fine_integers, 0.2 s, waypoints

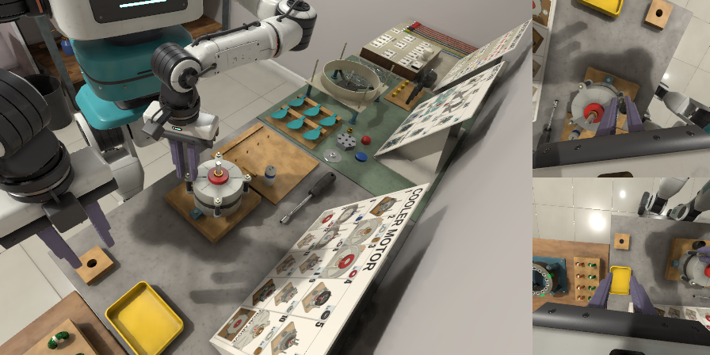R 521 -287 200, 0 0 -100, -13 99 0, 39. L 406 -63 120, 0 0 -100, -76 -65 0, 18. Base. Camera 815 -254 654, -43 48 -76, 62 77 13
52138,-28705,19993,-2048,31336,21,3948,40619,-6291,12021,-28501,13194,17,1817,0,0,0

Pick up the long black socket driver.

52144,-28703,20009,-2048,31333,22,3948,40619,-6291,14022,-28549,13091,24,5017,-13,7,3
